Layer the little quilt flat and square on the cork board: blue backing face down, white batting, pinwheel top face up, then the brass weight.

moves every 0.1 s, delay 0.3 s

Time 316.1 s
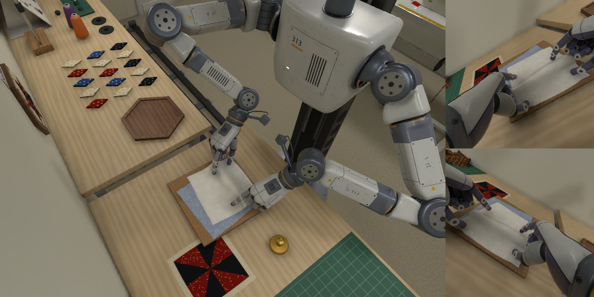C554 R508709384505596471425484436018t519538623i522598625m506543574r490540566l479539560e462620439 L530710354484597520587504549032t523464623i523379617m506456574r491460566l479461560e636677325

Ri501493501
Ri500493501
Ri499493500
Rt499498501i499493500
Ri499493500
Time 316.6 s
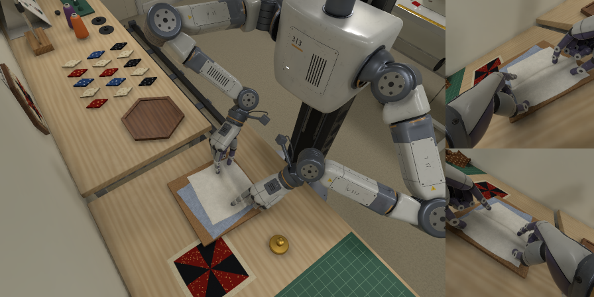C554 R508709384505596471425484436013t519538623i525589626m506543574r490540566l479539560e462620439 L530710354484597520587504549032t523464623i523379617m506456574r491460566l479461560e636677325

Ri499493500
Rt499497501i499493500
Ri500493499
Ri500493499
Ri500493499
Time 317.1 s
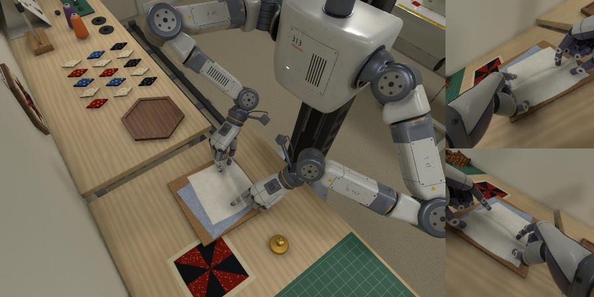C554 R508709384505596471425484436007t519538624i523576626m506543574r490540566l479539560e462620439 L530710354484597520587504549032t523464623i523378617m506456574r491460566l479461560e636677325

Ri499494499 Li499505503
Ri499494499 Li499506503
Ri499494499 Li499506503
Ri499494498 Li499506503
Ri499494498 Li500503501
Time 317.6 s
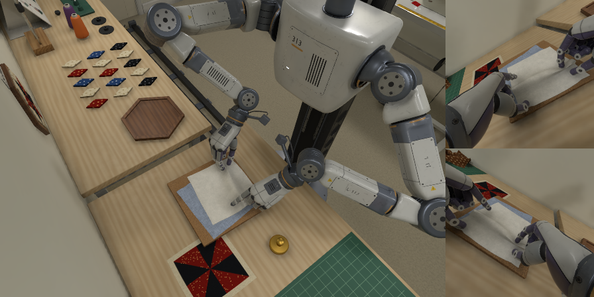C554 R508709384505596471425484436002t519538624i522566625m506543574r490540566l479539560e462620439 L530710354484597520587504549030t523464623i522381618m506456574r491460566l479461560e636677325

Ri500494498 Li500504502
Ri500494498 Lt499500500i500506503
Ri500494498 Lt498499500i499505502
Ri499494498 Li500506502
Ri499495498 Lt497498500
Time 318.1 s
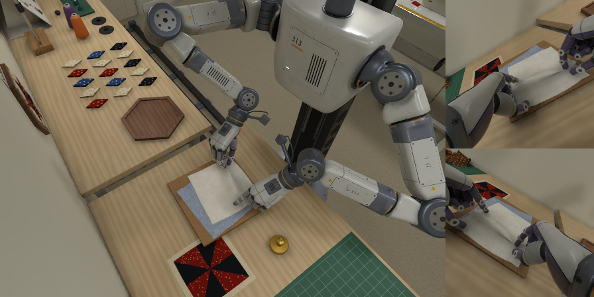C554 R508709384505596471425484436000t519538624i521557622m506543574r490540566l479539560e462620439 L530710354484597520587504549026t523464623i522391623m506456574r491460566l479461560e636677325

Ri499495498 Lt496499500
Ri500495498 Lt496500500
Ri500495498
Ri500495498 Lt498502501
Ri499495497
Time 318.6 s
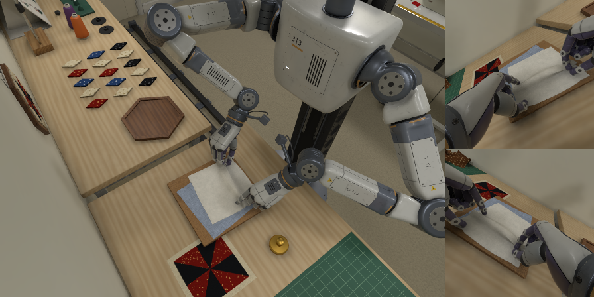C554 R508709384504596471425484436000t519538624i520549620m506543574r490540566l479539560e462620439 L530710354484597520587504549020t520461623i521397625m506456574r491460566l479461560e636677325

Ri499494497
hold
L501501501499500501500
L502501502498500503500
Ri500494497
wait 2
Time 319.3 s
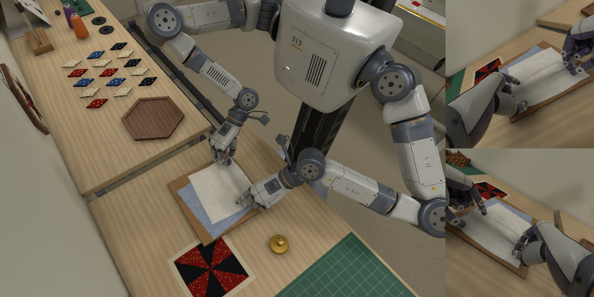C554 R508709383504596471425484436000t518537624i520547619m506543574r490540566l479539560e462620439 L530710354482597519587506549020t519461623i521397625m506456574r491460566l479461560e637677325

Li500499500
hold
Li500498499
Li500497499
hold
Li500497499
Li500497499
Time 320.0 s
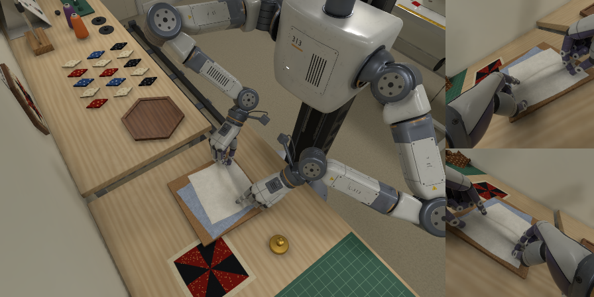C554 R508709383504596471425484436000t518536624i519546619m506543574r490540566l479539560e462620439 L531710354481597518587508549020t519461623i521397625m506456574r491460566l479461560e637677325

hold
hold
L500501500499500502500
L500501500498500504500
hold
hold
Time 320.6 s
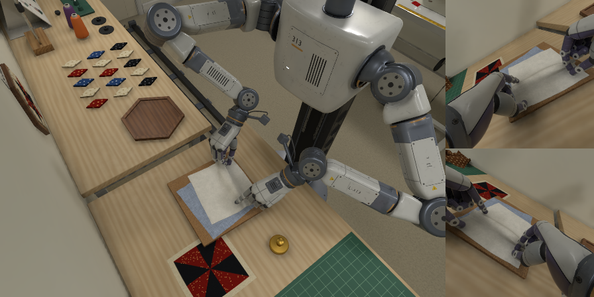C554 R508709383505596471425484436000t518536624i519546619m506543574r490540566l479539560e462620439 L530710354480596517587509549023t519462623i522392623m506456574r491460566l479461560e638677325

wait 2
Li500506502
hold
Li500506502
Li500505501
Li500504501
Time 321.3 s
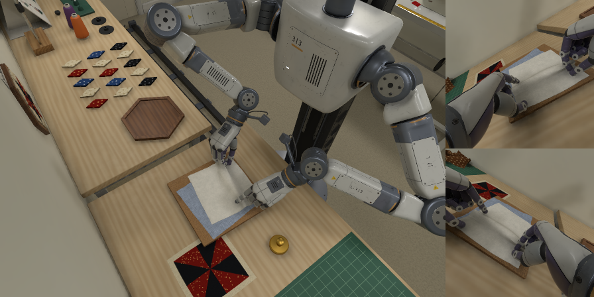C554 R508709384504596471425484436000t518536624i519546619m506543574r490540566l479539560e462620439 L530710354478596516586511549020t519462624i522397625m506456574r491460566l479461560e639677326

Li500503500
Li500504501
Li500504501
Li500504501
Li500501500
hold
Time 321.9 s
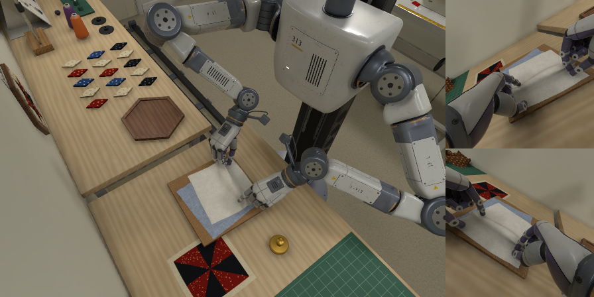C554 R508709384504596471425484436000t518536624i519546619m506543574r490540566l479539560e462620439 L530710354478596516586511549016t519462624i521405627m506456574r491460566l479461560e639677326

Li500501500
Lt499502501i500493499
hold
Li500493498
Li500496499
hold
Li500497499
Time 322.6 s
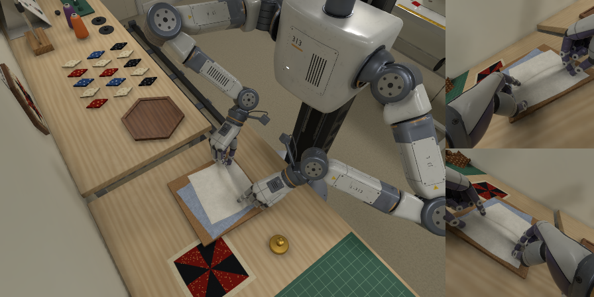C554 R508709384504596471425484436000t518536624i519546619m506543574r490540566l479539560e462620439 L530709354478596516586511549019t519462624i521400626m506456574r491460566l479461560e639677326

Li500497499
hold
hold
Li500497499
hold
Li500497499
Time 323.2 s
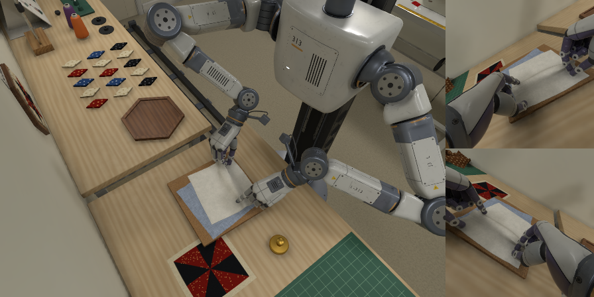C554 R508709384505596471425484436000t518536624i519546619m506543574r490540566l479539560e462620439 L530709354478596516586511549021t519462624i522395625m506456574r491460566l479461560e639677326

Lt499502500i500497499
Rt496490500i497514505
R501501499502500498500t496475500i497532507 Li500497499
R502499498504500496500t495470499i496532506 Lt499501500
R502499499504500496500t496470498 Li500497499
Rt497478498i499506500
R500501500 Li500497499
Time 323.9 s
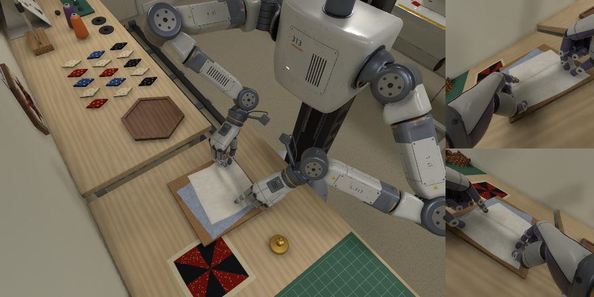C554 R508709383507596473424488436024t516520624i516574626m506543574r490540566l479539560e462618439 L530710354478596517586511549024t519462623i522390623m506456574r491460566l479461560e639677326

Rt500502501 Li501497498
Rt501511502
Rt502512502 Lt499500500
Rt501510501 Li500497499
Rt501509501 Li500497499
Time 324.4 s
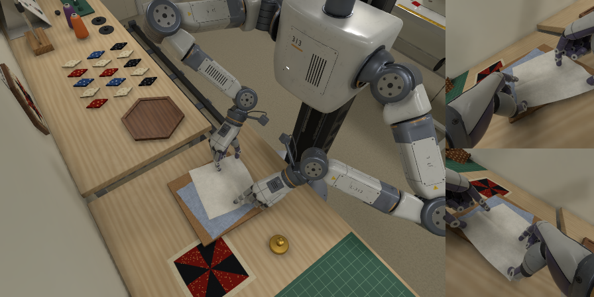C554 R508709383508596475424490436043t514504623i515580626m506543574r490540566l479539560e462618440 L530710354478596517586511549025t519462623i522389622m506456574r491460566l479461560e639677326

Rt500508500 Li500497499
Rt500508500 Li500497499
Rt499507499
Li500497499
Rt499502500
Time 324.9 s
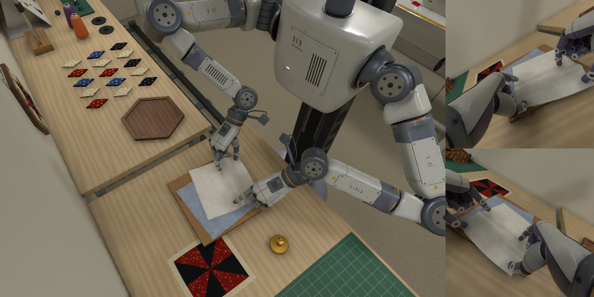C554 R508709383509596475424490436032t516514625i515580626m506543574r490540566l479539560e462617440 L531710354478596516586511549026t518461623i522385620m506456574r491460566l479461560e639677326

Rt499499500 Lt501500500i500497499
Rt499498500 Lt501501500i500496498
Rt499497500
Rt499497500 Lt501501500
Rt499496501 Lt502501500
hold
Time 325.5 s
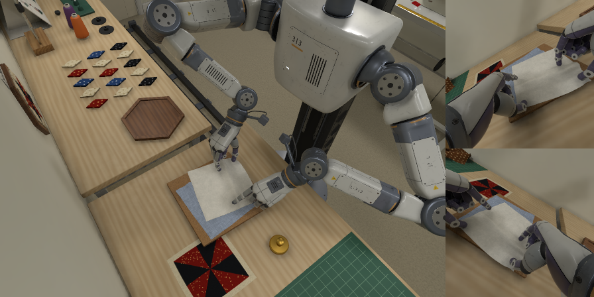C554 R508709383509596475424490436030t515517624i515580626m506543574r490540566l479539560e462617440 L530710354478596516586511549028t519461623i522381618m506456574r491460566l479461560e639677326

Rt499496501 Lt502502501
Rt499496500 Lt502502501
Rt499495500
Lt501503501
hold
R499501499t499496500e498504503
R497501498e496507507 Le500497498
R495502497e495509509
R494502497500500499500e494508511
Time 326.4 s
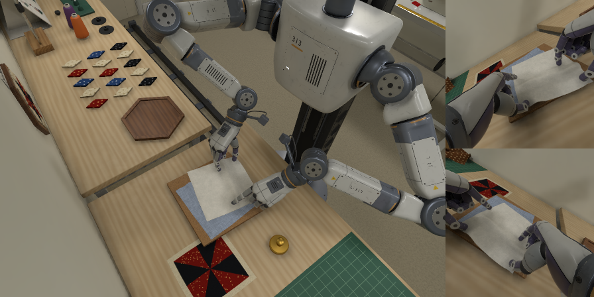C554 R508708383509596475424490436034t515513625i515580626m506543574r490540566l479539560e462618440 L530710354478596516586511549031t524464623i522380617m506456574r491460566l479461560e639677326

R493502496501500499500e494507512 Lt499501500
R492503496501500498500t499502500
R492502496t499503499e495507512
R492502495501500499500t498505499e495508511 Lt499500500
R493502496t499505500
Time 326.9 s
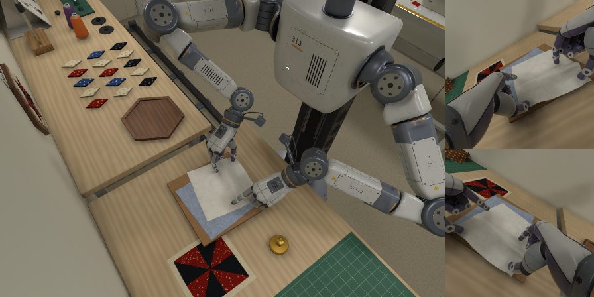C554 R506709382511597476424493435039t515508625i515580626m506543574r490540566l479539560e460620445 L530710354478596516586511549031t523464623i522380617m506456574r491460566l479461560e639677325

R494501497501500499500t499504500
hold
Rt499503500
hold
hold
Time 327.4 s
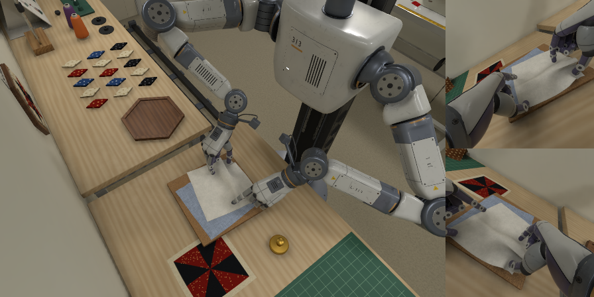C554 R503709380513597478424495435034t515513624i515580626m506543574r490540566l479539560e458622449 L530710354478596516586511549031t523464623i522380617m506456574r491460566l479461560e639677325

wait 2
R501500500502500498500t500505500i500495499
R502499501503500497500
R502499501502500497500i500495500
Rt500503500i500496500
Rt500503500i500496500
Rt500503500i500496500
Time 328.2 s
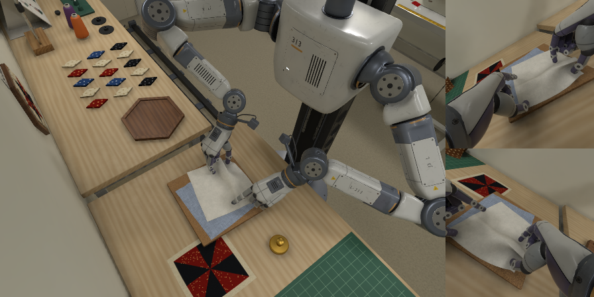C554 R503709381515597480424499435026t515518624i515575625m506543574r490540566l479539560e458621449 L530710354478596516586511549031t523464623i522380617m506456574r491460566l479461560e639677325

Rt500504500i500496500
Ri500496500
Rt500504500i500496500
Rt500504500i500496500
Rt500504500i500496500
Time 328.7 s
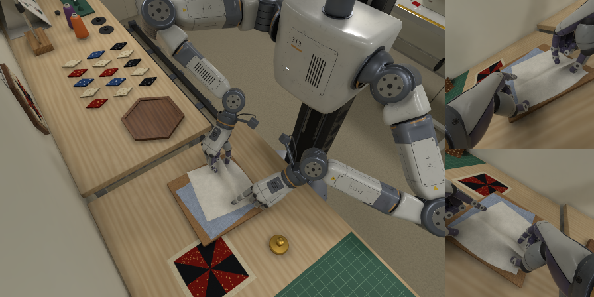C554 R504709381516597481424500435019t515523624i515570625m506543574r490540566l479539560e458621450 L530710354478596516586511549031t523464623i522380617m506456574r491460566l479461560e639677325

Rt500504500i500496500
Rt500504500i500496500
Rt500504500i500496500
Rt500504500i500495500
Rt500504500i500495500
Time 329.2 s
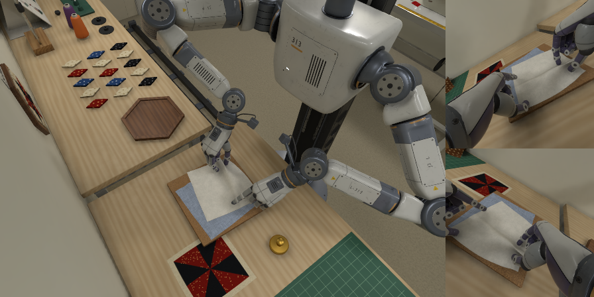C554 R504709381516597481424500435010t515528624i516564625m506543574r490540566l479539560e458621450 L530710354478596516586511549031t523464623i522380617m506456574r491460566l479461560e639677325

Rt500504500i501495500
Rt500504500i501495500
Rt500504500i501495500
Rt499504500i500495500
Rt499505500i500494499
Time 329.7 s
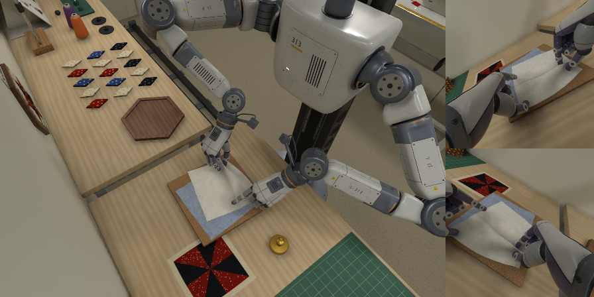C554 R504709381516597481424500435000t515535624i516556626m506543574r490540566l479539560e458621450 L530710354478596516586511549031t523464623i522380617m506456574r491460566l479461560e639677325

Rt500506500i501493498
Rt500507499i501493498
Rt500507498
Rt501512496i502487496m500500498r500500498l500500498
Rt502518493i503482493m500500497r500500497
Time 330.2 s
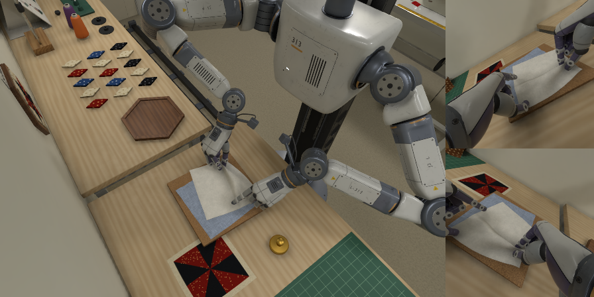C554 R504709381516597481424500435000t515537626i516554626m506543574r490540566l479539560e458621450 L530710354478596516586511549031t523464623i522380617m506456574r491460566l479461560e639677325

R500499500t502519493i503482493m500500497r500500497l501500497 L500499500
R500498500m500500497r500500497 L501497499
R499497500m500500497r500500497l501501498 L501495499
R499497500m500500497r500500497l500500498 L501494500
R499497500m500500497r500500497l500500498 L500494501
R500497499m500500497l500500498 L500493501
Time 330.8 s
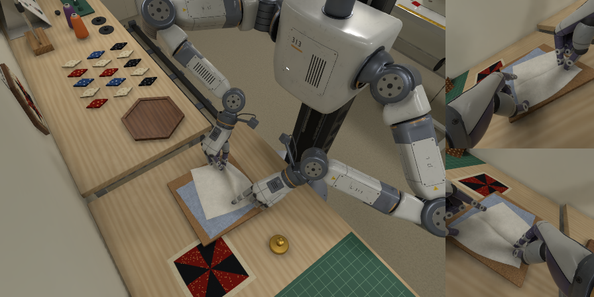C554 R504708381516597481424500435000t516538625i522552626m506544570r490540562l479539556e458620450 L531709354478596516586511549031t523464623i522380617m506456574r491460566l479461560e639676325

Rm500500497r500501497l500501498 L500495500
Rm500500497l500501498 L500497500500500499500
R500499500501500500500m500501498
Rm500501498r500501499l500501499
hold
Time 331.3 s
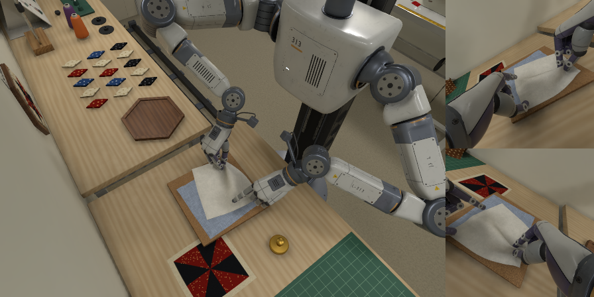C554 R503707381516597481424500435000t516538625i523551626m506544565r490541558l479540553e458619450 L531706354478596516586511549031t523464623i522380617m506456574r491460566l479461560e638676324

Rr499502499l500501499
hold
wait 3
R499498499 L500497500501500500500t493524501i493521508
R499495499499500500500 L500495498502500500500t493525501i493526508
R499491498499500499500 L499491496503500500500
